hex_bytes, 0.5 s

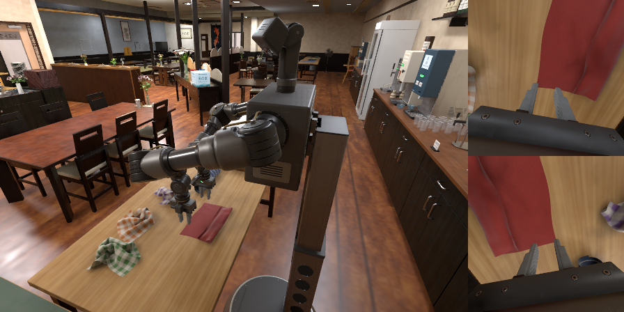R -153 770 1038, 0 100 0, -93 0 37, 31. L -227 771 848, 0 100 0, 93 0 -37, 32. Base. Camera 841, 0 45 89, 100 0 0

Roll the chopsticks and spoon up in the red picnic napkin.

7F182F970800800800B6D7E67BE973800800800B4E800800800
